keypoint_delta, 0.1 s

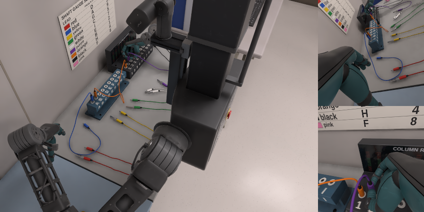R -137 1054 1244, -26 78 -57, -91 1 42, 2, tips 16 34 106, 19 58 108, 7 45 63, -10 43 55. L -350 922 589, 0 100 0, -10 0 -100, 96, tips 15 12 123, 21 -106 124, 4 -106 125, -13 -107 122. Base. Camera 1148, 3 76 65, 100 -3 0

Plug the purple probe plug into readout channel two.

R499507500494500503503500500t501506497i501492495m500500501r500500500 L500500500 B500500500
